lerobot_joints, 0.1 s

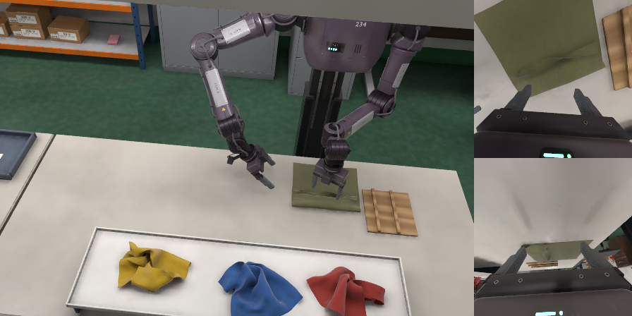R joints 46 66 -90 93 -35 21 20, 372 -215 861, 0 67 -75, -100 -1 0, 110. L joints 15 -7 -43 79 50 -96 -35, 451 -13 886, 1 0 -100, 47 88 1, 86. Torso joints 866. Base. Camera 1524 -283 2130, -69 -4 -72, -9 100 3
{"right_j1.pos": 46.0, "right_j2.pos": 66.2, "right_j3.pos": -89.8, "right_j4.pos": 93.3, "right_j5.pos": -35.4, "right_j6.pos": 20.8, "right_j7.pos": 20.1, "right_grip.pos": 100, "left_j1.pos": 15.1, "left_j2.pos": -7.1, "left_j3.pos": -42.6, "left_j4.pos": 78.7, "left_j5.pos": 49.9, "left_j6.pos": -96.0, "left_j7.pos": -34.8, "left_grip.pos": 78, "t1.pos": 865.7, "forward.pos": 0.0, "left.pos": 0.0, "turn_left.pos": 0.0}

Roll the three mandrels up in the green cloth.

{"right_j1.pos": 46.0, "right_j2.pos": 66.2, "right_j3.pos": -89.8, "right_j4.pos": 93.3, "right_j5.pos": -35.3, "right_j6.pos": 20.8, "right_j7.pos": 20.1, "right_grip.pos": 100, "left_j1.pos": 13.0, "left_j2.pos": -7.4, "left_j3.pos": -42.5, "left_j4.pos": 80.0, "left_j5.pos": 52.2, "left_j6.pos": -91.8, "left_j7.pos": -32.5, "left_grip.pos": 78, "t1.pos": 865.6, "forward.pos": 0.1, "left.pos": 0.0, "turn_left.pos": 0.0}
